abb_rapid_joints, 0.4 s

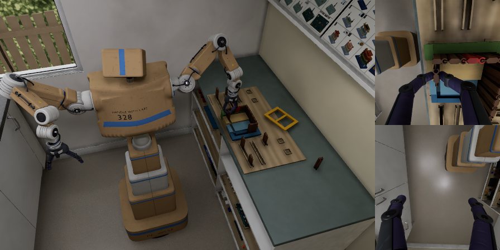R joints -8 133 17 136 -60 31 65, 254 -381 269, 0 0 -100, 0 100 0, 126, tips 0 -74 146, 0 74 147. L joints 43 136 -104 119 -32 10 -18, -26 589 106, 1 -3 -100, 1 100 -3, 5, tips 0 9 145, 0 -13 146. Torso joints 584. Base. Camera 1192 -22 1390, -67 18 -72, 27 96 -1
T_ROB_R: MoveAbsJ [-8.3,132.6,17.4,135.9,-59.8,31.4,64.7], vmax, fine, tool0;
T_ROB_R: g_MoveTo 126.1;
T_ROB_R: Set_thumb [0.0,-74.4,146.1];
T_ROB_R: Set_index [0.0,73.6,146.7];
T_ROB_L: MoveAbsJ [42.5,135.8,-104.0,118.5,-32.0,10.5,-17.5], vmax, fine, tool0;
T_ROB_L: g_MoveTo 5.3;
T_ROB_L: Set_thumb [0.0,9.1,145.3];
T_ROB_L: Set_index [0.0,-12.8,145.8];
Set_torso [584.1];
Set_base [0.0,0.0,0.0];

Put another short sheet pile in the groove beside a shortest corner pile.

T_ROB_L: MoveAbsJ [43.1,134.9,-105.2,118.1,-31.5,9.7,-17.6], vmax, fine, tool0;
T_ROB_L: g_MoveTo 0.0;
T_ROB_L: Set_thumb [0.0,-10.2,134.5];
T_ROB_L: Set_index [0.0,18.1,128.8];
